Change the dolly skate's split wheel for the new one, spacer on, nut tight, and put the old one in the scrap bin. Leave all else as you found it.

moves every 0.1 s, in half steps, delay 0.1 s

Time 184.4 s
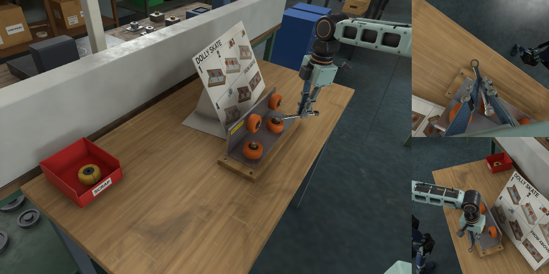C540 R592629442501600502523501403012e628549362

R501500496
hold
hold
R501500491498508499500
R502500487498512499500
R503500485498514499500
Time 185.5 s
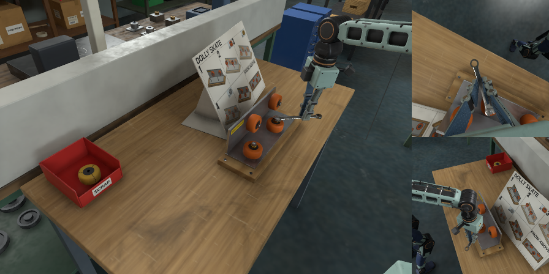C540 R593629439501600501510501401012e630546360

hold
hold
R500500490497508501500
R500500486497512501500
R500500483497516501500
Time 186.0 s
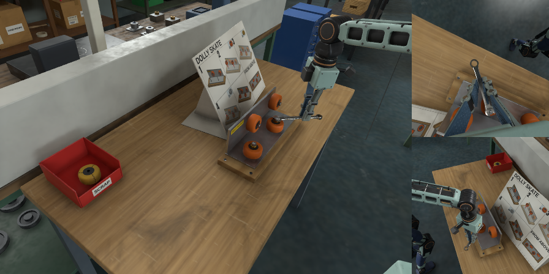C540 R593629439501600501507501400012e631545360

R501500481497516501500
R498500482497516501500
R498500482496516499500
hold
R500500490
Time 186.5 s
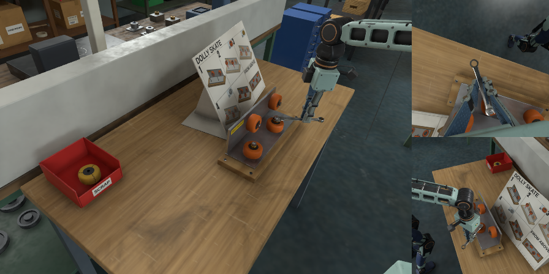C540 R593629436501600501496501400013e632543358

R498500492497504501500
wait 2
R497500486497508501500
R497500483497514501500
R498500482497516501500
R496500481497516501500
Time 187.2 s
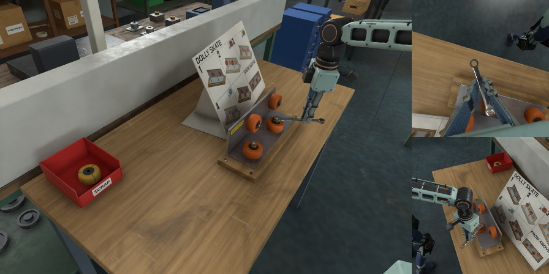C540 R593629435501600502491502400013e632541357

R496500478496518499500
R495500475494516501500
R496500473493512500500
hold
hold
